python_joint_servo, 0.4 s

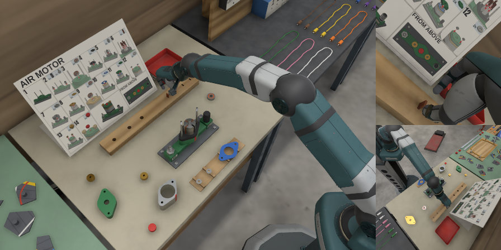R joints 49 56 63 21 -5, 566 -558 69, -1 -7 -100, 71 -71 5, 12, tips 15 28 124, 15 66 125, 7 43 74. Torso joints 630. Base. Camera 514 238 964, -2 -58 -82, -100 3 0
arm.servo_j([0.851, 0.980, 1.097, 0.371, -0.083])
arm.gripper.move(0.012)
arm.move_thumb(0.015, 0.028, 0.124)
arm.move_index(0.015, 0.066, 0.125)
arm.move_middle(0.007, 0.043, 0.074)
torso.move(0.630)
base.move(0.000, 0.000, 0.000)

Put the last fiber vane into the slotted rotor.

arm.servo_j([0.851, 0.993, 1.101, 0.351, -0.083])
arm.move_thumb(0.015, 0.027, 0.124)
